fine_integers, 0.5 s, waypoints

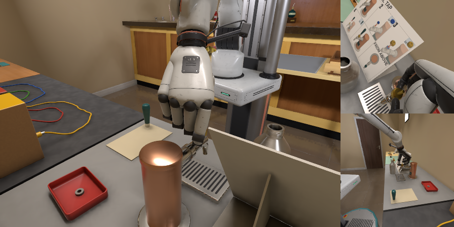R 584 346 150, -11 -9 -99, 73 67 -14, 12, tips 25 42 154, 25 89 155, 9 63 90, -14 59 80, -31 59 73. Base. Camera 887 642 415, -54 -71 -45, -79 61 -2
58429,34573,14976,-12289,-28102,1936,1219,2486,4236,15402,2490,8854,15543,920,6316,8981,-1387,5928,8016,-3112,5938,7272,0,0,0

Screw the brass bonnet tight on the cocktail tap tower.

58251,34645,15075,-18505,-24222,1726,0,2705,6321,14489,2832,6924,14623,922,6392,8911,-1485,6168,7905,-3057,5925,7268,-12,-5,2
